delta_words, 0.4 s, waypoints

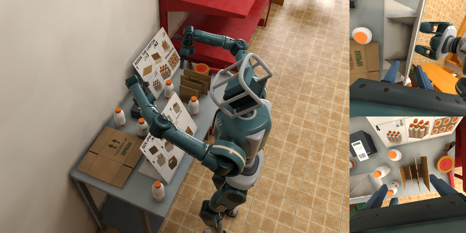R 49 1269 1456, -8 100 4, 38 0 92, 110. L -129 1274 1051, 42 88 -22, 78 -48 -41, 44. Base. Camera 2432, -1 78 63, 100 1 0

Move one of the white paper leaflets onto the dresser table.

R right 0 L right 8 down 3 away 6 tipnear 1 ccw 3 tipright 1 B500500500
